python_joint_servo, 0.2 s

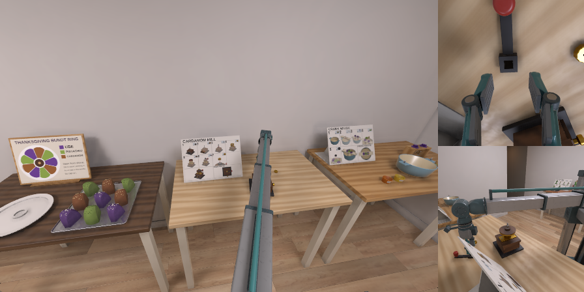R joints 61 91 253 283 0 -91 16, 538 -866 912, -1 1 -100, -97 -24 1, 46. Torso joints 636. Base. Camera 19 106 1651, 62 -61 -49, -70 -71 0
arm.servo_j([1.057, 1.585, 0.253, 0.283, -0.003, -1.595, 0.276])
arm.gripper.move(0.046)
torso.move(0.636)
base.move(0.000, 0.000, 0.000)

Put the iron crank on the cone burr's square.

arm.servo_j([1.056, 1.580, 0.256, 0.286, -0.002, -1.585, 0.277])
